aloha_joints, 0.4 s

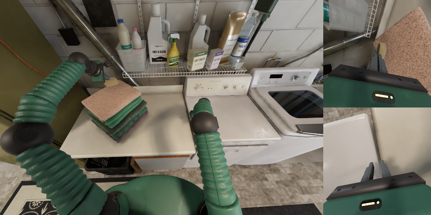R joints -18 56 -34 80 -141 -46 -34, 628 -242 87, 17 0 -99, -12 99 -2, 24. L joints 57 46 75 65 -57 57 -71, 695 383 436, 66 13 -74, -73 -15 -67, 3. Torso joints 740. Base. Head 4 49. Camera 113 -21 837, 65 6 -76, 7 -100 -2
[0.997, 0.806, 1.311, 1.130, -0.987, 0.990, -1.236, 0.02, -0.314, 0.969, -0.592, 1.396, -2.461, -0.796, -0.601, 0.21, 0.740, 0.000, 0.000, 0.000, 0.070, 0.857]

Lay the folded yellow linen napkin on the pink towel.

[1.003, 0.813, 1.303, 1.151, -0.997, 0.955, -1.227, 0.00, -0.315, 0.969, -0.592, 1.396, -2.461, -0.796, -0.600, 0.21, 0.740, 0.000, 0.000, 0.000, 0.070, 0.857]
